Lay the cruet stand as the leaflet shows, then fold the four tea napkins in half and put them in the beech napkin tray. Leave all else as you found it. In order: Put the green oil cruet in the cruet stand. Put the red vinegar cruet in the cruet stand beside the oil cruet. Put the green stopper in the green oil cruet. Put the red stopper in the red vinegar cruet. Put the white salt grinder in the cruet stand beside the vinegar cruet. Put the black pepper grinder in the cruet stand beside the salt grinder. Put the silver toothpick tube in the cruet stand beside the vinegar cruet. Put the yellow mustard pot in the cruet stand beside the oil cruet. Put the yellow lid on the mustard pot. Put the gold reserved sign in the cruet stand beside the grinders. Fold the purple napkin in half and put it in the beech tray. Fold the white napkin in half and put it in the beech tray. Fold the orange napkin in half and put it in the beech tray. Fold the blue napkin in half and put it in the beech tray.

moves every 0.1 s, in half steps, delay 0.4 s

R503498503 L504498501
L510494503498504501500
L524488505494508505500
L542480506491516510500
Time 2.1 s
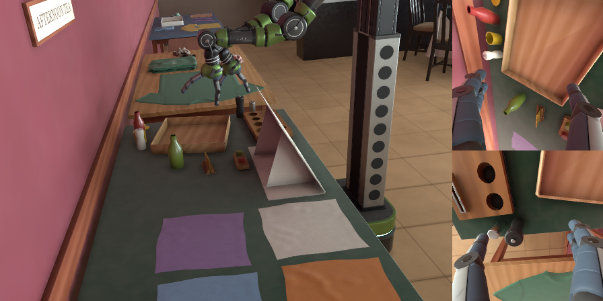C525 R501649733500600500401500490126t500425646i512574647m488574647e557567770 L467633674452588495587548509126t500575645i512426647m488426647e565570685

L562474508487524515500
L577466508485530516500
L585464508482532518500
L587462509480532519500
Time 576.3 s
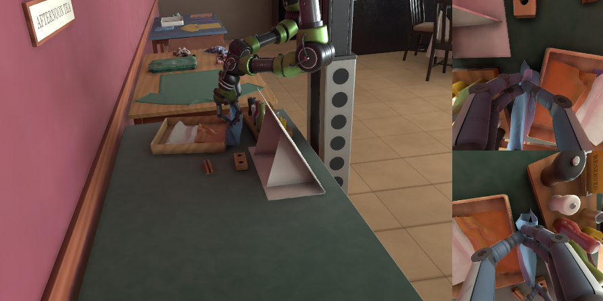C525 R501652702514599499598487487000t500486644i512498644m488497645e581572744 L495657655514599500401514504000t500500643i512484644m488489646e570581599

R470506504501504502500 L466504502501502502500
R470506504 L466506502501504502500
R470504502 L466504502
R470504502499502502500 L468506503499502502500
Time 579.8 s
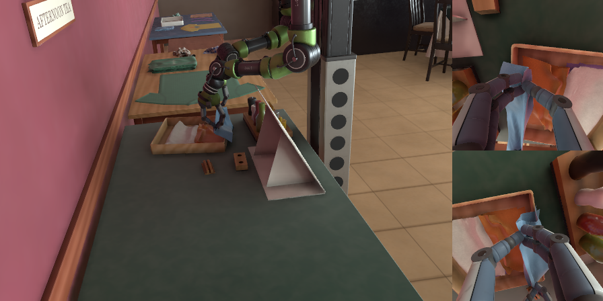C525 R487654703510599499598490483000t500486644i512498644m488497645e575577734 L479660656510599500401510508000t500500643i512484644m488489646e560583608

hold
hold
hold
hold
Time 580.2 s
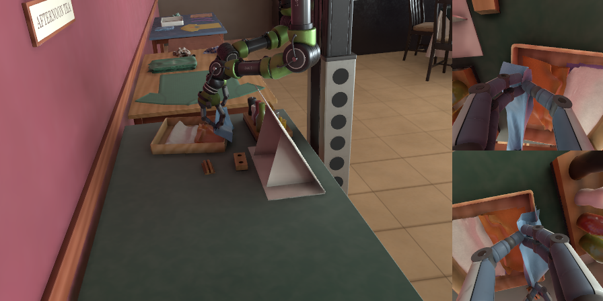C525 R487654703510599499598490483000t500486644i512498644m488497645e575577734 L479660656510599500401510508000t500500643i512484644m488489646e560583608

hold
hold
hold
hold
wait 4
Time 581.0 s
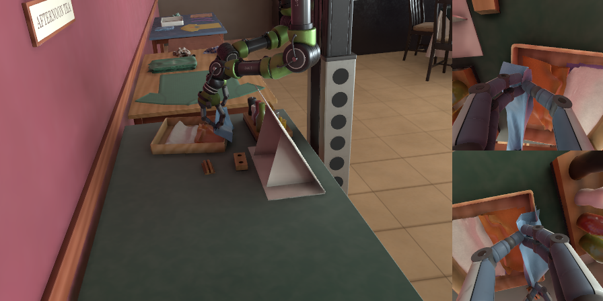C525 R487654703510599499598490483000t500486644i512498644m488497645e575577734 L479660656510599500401510508000t500500643i512484644m488489646e560583608

hold
hold
hold
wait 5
R502492499500502500500 L502492499502500501500
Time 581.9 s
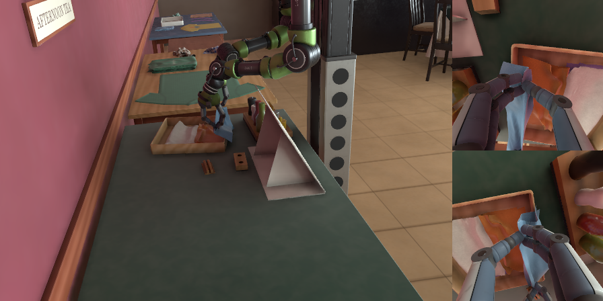C525 R487654703510599499598490483000t500486644i512498644m488497645e575577734 L479660656510599500401510508000t500500643i512484644m488489646e560583608

R504482499502502501500 L504486499504500501500
R504468499506502502500 L507478498506500502500
R506458500508502500500 L507472498508500500500
R504452499510500501500 L506468500510500501500
